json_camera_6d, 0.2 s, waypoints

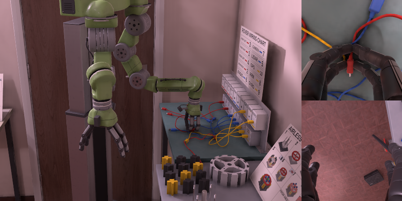R -158 160 1289, -1 93 37, 96 12 -27, 126, tips 18 -74 147, 18 74 147, -18 74 147, -18 -74 147. L 220 154 2076, -6 94 35, -29 -35 89, 0, tips 18 6 144, 18 -5 143, -18 -14 146, -18 9 146. Base. Camera 918, 1 -93 -37
{"right": {"position": [-0.158, 0.160, 1.289], "rotation": [0.291, -0.350, 0.891, 0.957, 0.116, -0.267], "gripper": 0.126, "thumb": [0.018, -0.074, 0.147], "index": [0.018, 0.074, 0.147], "middle": [-0.018, 0.074, 0.147], "ring": [-0.018, -0.074, 0.147]}, "left": {"position": [0.220, 0.154, 2.076], "rotation": [-0.956, 0.051, -0.289, -0.289, -0.349, 0.892], "gripper": 0.000, "thumb": [0.018, 0.006, 0.144], "index": [0.018, -0.005, 0.143], "middle": [-0.018, -0.014, 0.146], "ring": [-0.018, 0.009, 0.146]}, "base": [0.000, 0.000, 0.000]}

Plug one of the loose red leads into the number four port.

{"right": {"position": [-0.158, 0.160, 1.289], "rotation": [0.291, -0.349, 0.891, 0.957, 0.115, -0.267], "gripper": 0.126, "thumb": [0.018, -0.074, 0.147], "index": [0.018, 0.074, 0.147], "middle": [-0.018, 0.074, 0.147], "ring": [-0.018, -0.074, 0.147]}, "left": {"position": [0.220, 0.144, 2.074], "rotation": [-0.955, 0.051, -0.291, -0.290, -0.351, 0.890], "gripper": 0.000, "thumb": [0.018, -0.003, 0.140], "index": [0.018, 0.007, 0.137], "middle": [-0.018, 0.008, 0.137], "ring": [-0.018, -0.010, 0.136]}, "base": [0.000, 0.000, 0.000]}
